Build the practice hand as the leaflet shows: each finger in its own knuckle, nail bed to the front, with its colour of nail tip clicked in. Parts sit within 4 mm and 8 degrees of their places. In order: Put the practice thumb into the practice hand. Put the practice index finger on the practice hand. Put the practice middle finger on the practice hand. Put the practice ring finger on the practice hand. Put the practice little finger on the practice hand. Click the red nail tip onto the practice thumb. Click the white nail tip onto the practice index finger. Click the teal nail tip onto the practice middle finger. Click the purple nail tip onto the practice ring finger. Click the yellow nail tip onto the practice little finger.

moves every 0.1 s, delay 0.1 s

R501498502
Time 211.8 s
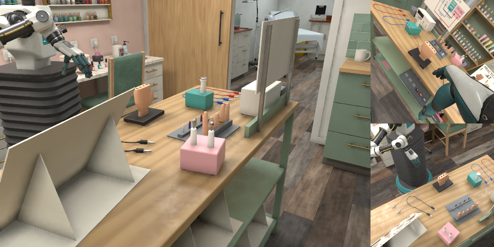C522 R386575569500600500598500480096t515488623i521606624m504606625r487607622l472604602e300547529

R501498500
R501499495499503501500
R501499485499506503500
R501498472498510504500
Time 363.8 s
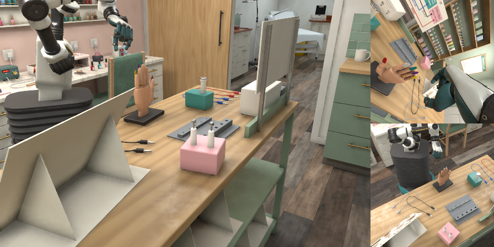C522 R433549575490588454585483450025t515519624i515575625m506543574r490540566l479539559e355507560

done
